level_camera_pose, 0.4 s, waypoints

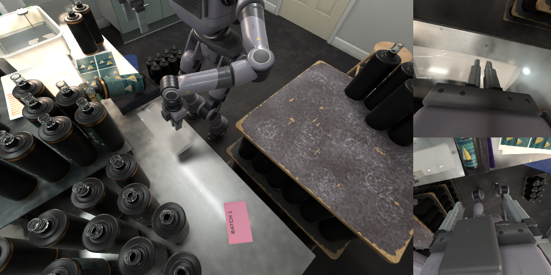R -248 406 744, 0 100 0, -64 0 76, 94. L -105 660 464, -1 100 2, 65 2 -76, 13. Camera 705, 2 85 52, 100 -2 0
R438601436500600500436500576094 L474665366499600502565502424013

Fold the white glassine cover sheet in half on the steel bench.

L473673367497600504564505423013
